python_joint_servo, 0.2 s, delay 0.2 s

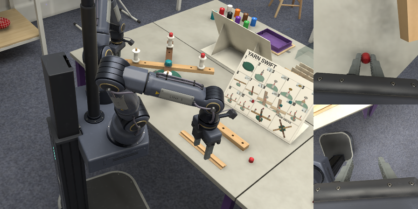R joints -3 -20 -38 106 -29 80 -31, 208 -475 313, 0 0 -100, 0 -100 0, 58. L joints 44 24 -11 116 -17 25 -91, 260 480 46, 0 0 -100, -78 -62 0, 21. Torso joints 595. Base. Camera -362 -1153 1260, 36 66 -66, 90 -43 7
right.servo_j([-0.057, -0.352, -0.655, 1.844, -0.510, 1.393, -0.543])
right.gripper.move(0.058)
left.servo_j([0.772, 0.418, -0.198, 2.030, -0.298, 0.434, -1.586])
left.gripper.move(0.021)
torso.move(0.595)
base.move(0.000, 0.000, 0.000)

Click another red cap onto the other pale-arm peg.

left.servo_j([0.639, 0.139, -0.185, 2.043, -0.322, 0.725, -1.457])
left.gripper.move(0.000)
